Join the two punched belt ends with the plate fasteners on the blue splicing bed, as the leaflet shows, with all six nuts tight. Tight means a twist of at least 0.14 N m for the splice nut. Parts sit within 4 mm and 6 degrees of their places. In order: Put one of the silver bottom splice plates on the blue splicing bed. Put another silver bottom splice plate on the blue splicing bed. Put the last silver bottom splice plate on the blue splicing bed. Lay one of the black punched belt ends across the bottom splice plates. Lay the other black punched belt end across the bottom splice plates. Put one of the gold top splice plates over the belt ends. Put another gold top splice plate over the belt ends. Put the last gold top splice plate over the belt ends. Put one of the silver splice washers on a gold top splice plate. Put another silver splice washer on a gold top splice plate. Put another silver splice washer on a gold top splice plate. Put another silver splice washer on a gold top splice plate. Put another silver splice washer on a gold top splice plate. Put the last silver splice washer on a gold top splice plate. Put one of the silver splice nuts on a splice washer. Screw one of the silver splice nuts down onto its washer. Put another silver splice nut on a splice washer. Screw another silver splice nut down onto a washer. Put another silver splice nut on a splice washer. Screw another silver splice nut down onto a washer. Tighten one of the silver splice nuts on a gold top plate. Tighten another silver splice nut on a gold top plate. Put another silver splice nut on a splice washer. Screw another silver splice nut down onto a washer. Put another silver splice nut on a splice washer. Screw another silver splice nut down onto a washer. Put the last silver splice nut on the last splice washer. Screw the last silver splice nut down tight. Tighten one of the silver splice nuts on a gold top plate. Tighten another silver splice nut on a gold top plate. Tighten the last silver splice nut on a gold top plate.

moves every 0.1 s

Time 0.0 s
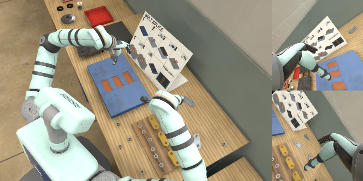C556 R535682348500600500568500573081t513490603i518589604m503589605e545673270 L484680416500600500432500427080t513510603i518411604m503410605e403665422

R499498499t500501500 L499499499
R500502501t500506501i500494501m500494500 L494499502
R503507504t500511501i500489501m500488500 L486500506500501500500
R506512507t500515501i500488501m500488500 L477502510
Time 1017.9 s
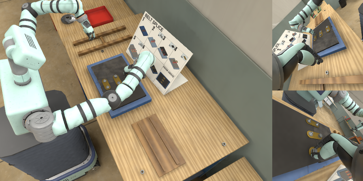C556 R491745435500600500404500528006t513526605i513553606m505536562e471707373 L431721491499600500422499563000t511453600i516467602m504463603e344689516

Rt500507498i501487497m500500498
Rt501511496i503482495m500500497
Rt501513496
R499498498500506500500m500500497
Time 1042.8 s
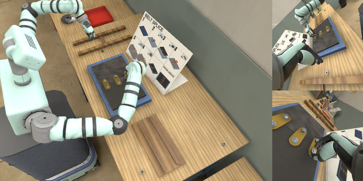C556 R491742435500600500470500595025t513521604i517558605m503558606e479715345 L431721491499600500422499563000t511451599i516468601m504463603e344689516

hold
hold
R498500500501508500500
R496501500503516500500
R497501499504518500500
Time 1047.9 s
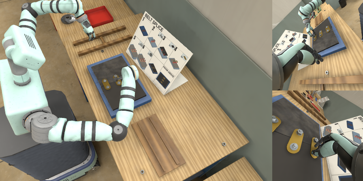C556 R489744435500600506498494600010t515532605i517558605m503551608e479717339 L431721491499600500422499563000t511449598i518465603m503462602e344689516

hold
Rm500494499
hold
Rm501493499
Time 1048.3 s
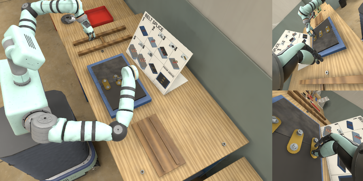C556 R489744435500600506498494600010t515532605i517558605m502551609e479717339 L431721491499600500422499563000t511449598i518465603m503462603e344689516

hold
hold
Rm500493499
hold
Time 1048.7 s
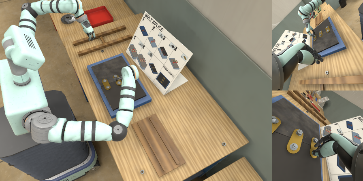C556 R489744435500600506498494600009t513533605i517558605m503550611e479716339 L431721490499600500422499563000t511449598i518465603m503462603e344689516

Rm500493498
Rt500501500
Rt501500500m501492498
hold
hold
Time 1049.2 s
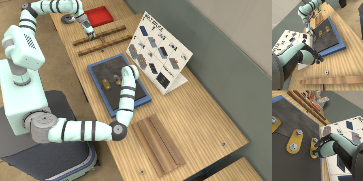C556 R489743435500600506498494600009t513533605i517558605m502550612e479716339 L431721491499600500422499563000t511449598i518465603m503462603e344689516

Rt501504499m500505499
R501505498m501502499
Rt500504499
Rt499503499m501495497
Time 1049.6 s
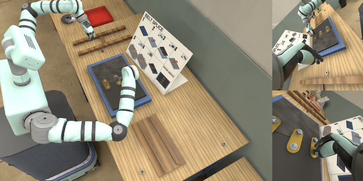C556 R490744434500600506498494600008t514535604i517558605m503554611e479716339 L431721490499600500422499563000t511449598i518465603m503462603e344689516

Rm501491496
hold
Lt503502500i499503499
Rm500493497 Lt502501500
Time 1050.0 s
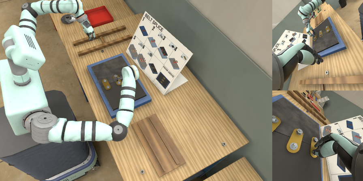C556 R490744435500600506498494600006t513536603i517558605m504551609e479716339 L431721491499600500422499563000t512451599i517466602m504463603e344689516

Lt501509504i500496502m500497502
Rt499502499 Lt501505503i499499500m500498501
hold
Rt499503499 Lt501504502
Lt502498499i500504499m500500499
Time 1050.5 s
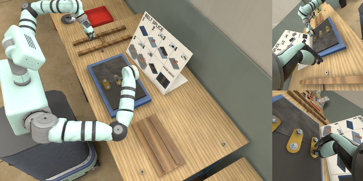C556 R490744435500600506498494600006t513536603i517558605m504551609e479716339 L431721491499600500422499563000t512452600i517466602m504463602e344689516

Rt499493501m500503500 Lm500501500
Rt501483501m500505500 Lt502498499m500501500
Rt504484501m500507499 Lt501505502i500498501m500498502
Rt505481501m500505499 Lt501507503i500496501m500497501
Rt500483499 Li500497501m500497501
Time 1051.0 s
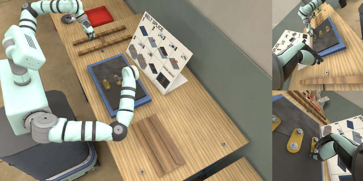C556 R490745435500600506498494600023t516521604i517558605m504555607e479717339 L431721491499600500422499563000t512454600i517465603m504463603e344689516

Rt497493500m500504502 Lt502496498i499504498m500500499
Rt496499500m500500502 Lt503495498
Rt497504501m500496502
Rm500493501 Lm500501500
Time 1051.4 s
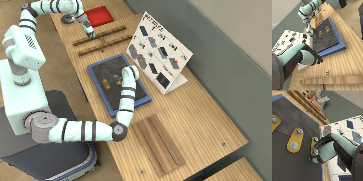C556 R490744435500600506498494600029t513514604i517558605m504554608e479717339 L431721491499600500422499563000t511453600i517466602m504463602e344689516

hold
Rm499495500
Rm499497500
Rm500500499 Lt504501500
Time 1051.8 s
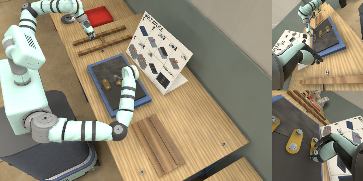C556 R490744435500600506498494600026t513516605i517558605m503551610e479717339 L431721491499600500422499563000t510449598i517465602m503462602e344689516

Rm500503498
Rm501506499
Rm502506499
R500499499m502506501
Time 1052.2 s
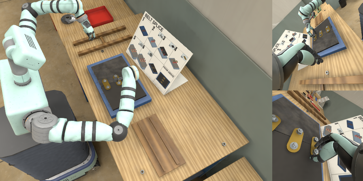C556 R490745435500600506498494600028t513516605i517558605m504554607e479717339 L431721491499600500422499563000t512451598i517467601m504463602e344689516

R499496499m502505502
R499493499500498500500m500500502
R499491499500495500500t500501500m499498501
R499490498500491500500t500502500m498498498
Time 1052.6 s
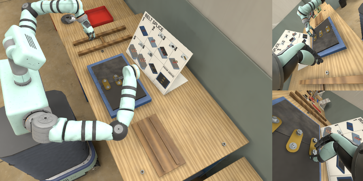C556 R490742435500600506493494600028t513517605i517558605m505557609e479716339 L431721491499600500422499563000t512451598i517468601m504463602e344689516

R500490498500487500500m499500498
R501490498500484500500m499502498
R500490498500482500500m500501498
R499491499500482500500
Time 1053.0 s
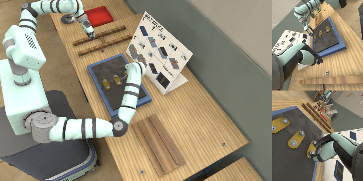C556 R490738434499600505468494595027t513518605i517558605m504557606e479714343 L431721491499600500422499563000t512451598i517468601m504463602e344689516

R499493499500482500500m500500499
R500494499500482500500
R500495498500482500500
R500496499500482500500
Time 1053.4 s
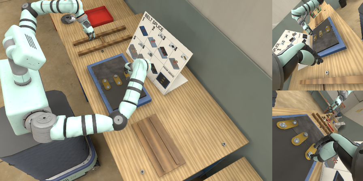C556 R491736434497600505443494582027t513518605i517558605m504558606e479713350 L431721491499600500422499563000t512451598i517468601m504463602e344689516

R500498499500483500500
R500498499500483500500
R500498499500482500500
R500499499500482500500
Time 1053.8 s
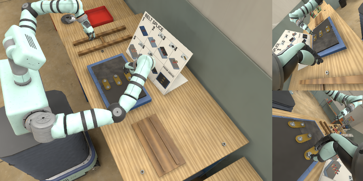C556 R491736434495600504423494563027t513518605i517558605m504558606e477710358 L431721491499600500422499563000t512451598i517468601m504463602e344689516

R499499498499482500500
R499498498499483499500
R500498499500484499500
R499499499500489500500
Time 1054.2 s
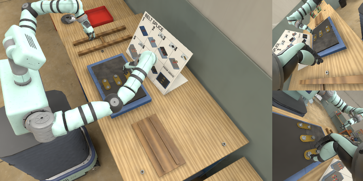C556 R491736435494600503409494542027t513518605i517558605m504558606e474706368 L431721491499600500422499563000t512451598i517468601m504463602e344689516

hold
R499498498500499499500
hold
hold
R498499498t500499500i500502501m500501500
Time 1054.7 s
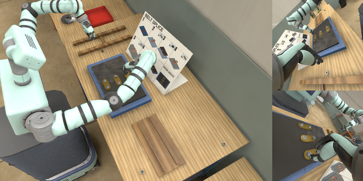C556 R491736435495600502408494540027t513518605i517558605m504558606e473705370 L431721491499600500422499563000t512451598i517468601m504463602e344689516

Rt500492501i500511502m500507501
Rt500481501i500522501m500518502
Rt500476499i500524499m500526500
Rt500479498i500520497m500521500
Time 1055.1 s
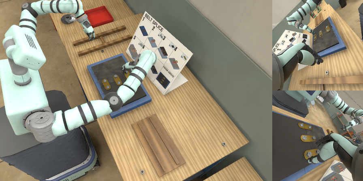C556 R491736435495600502409494540061t513502606i517578607m504574607e473705370 L431721491499600500422499563000t512451598i517468601m504463602e344689516

Rt500487497m500516498
hold
hold
Rt500502501i500498501m500500499
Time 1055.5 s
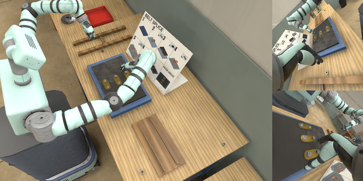C556 R491736435495600502409494540081t513490603i518589604m503589606e473705370 L431721491499600500422499563000t512451598i517468601m504463602e344689516

Rt500508501i500492501m500494500
R499499499t500513501i500489501m500488500
Rt500514501i500490500m500488500
Rt500512500m500488500
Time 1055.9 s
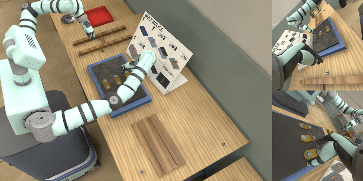C556 R491736435495600502409494540064t513502605i517577606m504579605e473705370 L431721491499600500422499563000t512451598i517468601m504463602e344689516

Rt500512500i500493499m500488500
Rt500512500i500490500m500488500
Rt500511500i500489500m500488500
Rt500503500i500489500m500495500
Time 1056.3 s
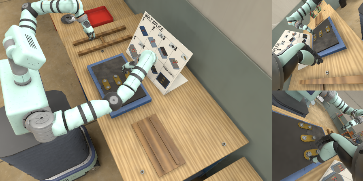C556 R491736435495600502409494540038t513515605i517567606m504565605e473705370 L431721491499600500422499563000t512451598i517468601m504463602e344689516

Rt500503500i500495500m500495500
Rt500500499m500499500
Rt501509498i500495499m500496499
Rt500502500i500498500m500499500
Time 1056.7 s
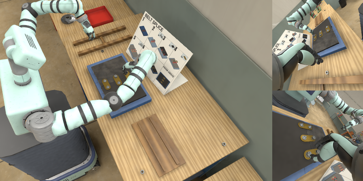C556 R491736435495600502409494540030t513519604i517561605m504561605e473705370 L431721491499600500422499563000t512451598i517468601m504463602e344689516

R499499498t500505499i500495499m500497499
R500500498t499498501i500501500m500500501
R500501499
R499502499m500501500
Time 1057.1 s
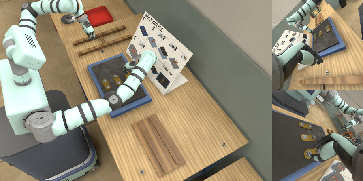C556 R492737435495600502409494540026t513520604i517559605m504559606e473705371 L431721491499600500422499563000t512451598i517468601m504463602e344689516

R499502498t500499500
R499503498e497505506
R499504498
R499506497
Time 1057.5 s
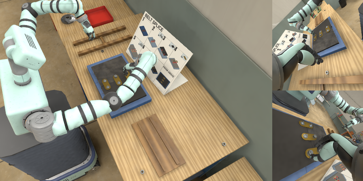C556 R492739435495600502409494540028t512519604i517560605m504560605e472707371 L431721491499600500422499563000t512451598i517468601m504463602e344689516

R499506497
R499506498
R498506499
R498505498
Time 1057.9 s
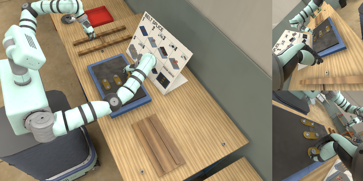C556 R492743435495600502408494540028t512519604i517560605m504560605e472709371 L431721491499600500422499563000t512451598i517468601m504463602e344689516

R499504498
R499503498
hold
hold
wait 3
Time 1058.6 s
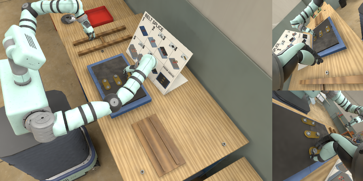C556 R492744435495600502409494540028t512519604i517560605m504560605e472710371 L431721491499600500422499563000t512451598i517468601m504463602e344689516

R498498497
hold
hold
R499499498
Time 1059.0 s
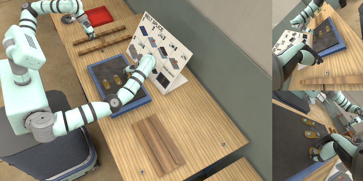C556 R492744435495600502409494540028t512519604i517560605m504560605e472711370 L431721491499600500422499563000t512451598i517468601m504463602e344689516

R499500498
R498500498
R498500498
hold
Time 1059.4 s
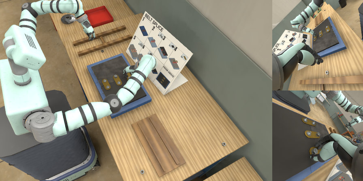C556 R492745435495600502409494540028t512519604i517560605m504560605e472711370 L431721491499600500422499563000t512451598i517468601m504463602e344689516

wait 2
Rt500505500i500496500m500496500
hold
Ri500496500m500496500
Rt500504500i500495500m500496500
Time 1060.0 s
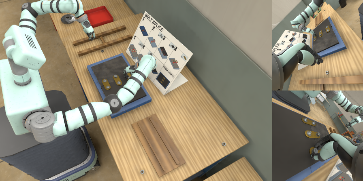C556 R492745435495600502409494540020t513523604i517556605m504556605e472711370 L431721491499600500422499563000t512451598i517468601m504464602e344689516

Rt500504500m500496500
Rt500504500i500495500m500496500
Rt500499500m500495500
Rt500503499i500498499m500499500
Rt501512496i500494497m500498498
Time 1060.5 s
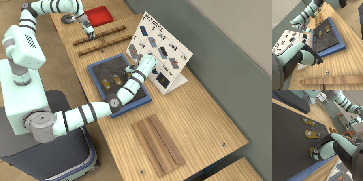C556 R491745435495600502409494540016t512524605i517552605m504552606e472711370 L431721491499600500422499563000t512451598i517468601m504464602e344689516

Rt502522492i500489495m500495497
Rt503528489i499484494m500492496
Rt503527489i499485494
Ri499485494
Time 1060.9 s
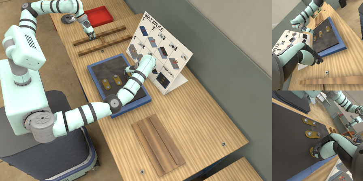C556 R492745434495600502409495540006t512531603i517547604m503551604e472711370 L431721490499600500422499563000t511451598i517467602m503463602e344689516

Rm501492498
Ri499488495m501492497
hold
Rm500491496
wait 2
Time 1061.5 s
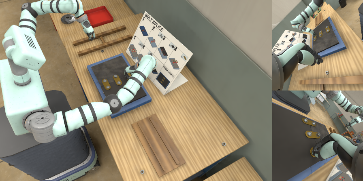C556 R492745434495600502409494540006t512531603i517547604m503551605e472711370 L431721490499600500422499563000t512451598i517467602m504463602e344689516

R498499499500508500500
R498499500500517500500
R498499499500520500500
R498499500500518500500
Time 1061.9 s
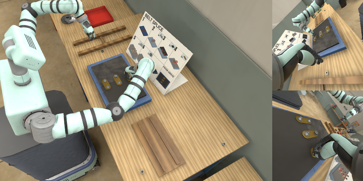C556 R491745434495600503420495560006t510531603i517546604m503552605e475715363 L431721490499600500422499563000t512451598i517467602m504463602e344689516

R499499500500511500500
R499499500501504500500
hold
hold
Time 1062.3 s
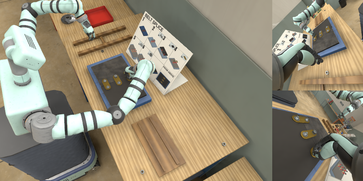C556 R491745434495600504424494565006t510531603i517546604m503552605e476717359 L431721490499600500422499563000t512451598i517467602m504463602e344689516

R499499500500509500500
R499499500500517500500t507521491
R500499500500519500500
R500499500500518500500
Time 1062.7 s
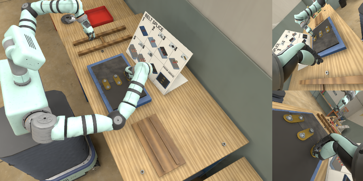C556 R491745434496600505441494580006t510531603i517546604m503552605e477719353 L431721490499600500422499563000t512451598i517467602m504463602e344689516

R500499500500511500500
R501499500500504500500
hold
Rm501489495
R501499500500502499500
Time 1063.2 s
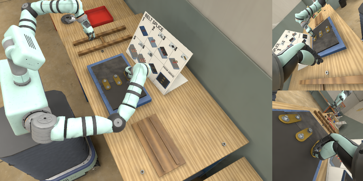C556 R491745434496600505446494584006t510531603i517545604m503552605e477720351 L431721490499600500422499563000t512451598i517467602m504463602e344689516

R501499500500509499500
R501499499500516500500
R501499499500519500500t508522490
R501499500500519500500
